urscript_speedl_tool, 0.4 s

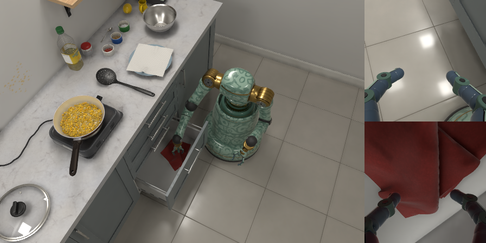R -94 1948 974, 0 99 -13, 98 3 21, 46, tips 0 -29 97, 0 29 97. L 279 1729 802, -49 76 -42, -64 0 77, 40, tips 0 25 97, 0 -25 97. Camera 2193, -3 84 54, 100 3 0

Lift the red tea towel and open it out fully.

speedl(in_tool([0.008, -0.002, 0.060, -0.01, 0.00, -0.08]), a=5) # right
rq_move(111) # right
set_thumb([0.000, 0.000, 0.000]) # right
set_index([0.000, 0.000, 0.000]) # right
speedl(in_tool([0.000, 0.000, 0.000, 0.00, 0.00, 0.00]), a=5) # left
rq_move(131) # left
set_thumb([0.000, 0.000, 0.000]) # left
set_index([0.000, 0.000, 0.000]) # left
